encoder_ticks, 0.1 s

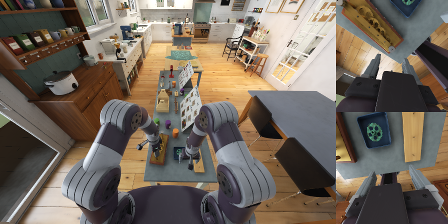R joints -12 16 40 115 1 8 11, 323 -131 134, 0 0 -100, 0 -100 0, 94. L joints -19 16 35 105 0 24 -46, 374 84 178, 0 0 -100, -90 -43 0, 62. Torso joints 807. Base. Camera 24 0 867, 72 0 -70, 0 -100 0
1907,2235,2504,3362,2062,2139,2177,94,1837,2228,2451,3242,2044,2321,1526,62,807,0,0,2048

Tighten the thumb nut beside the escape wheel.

1907,2235,2504,3362,2062,2139,2177,94,1839,2209,2444,3253,2046,2336,1596,67,807,0,0,2048
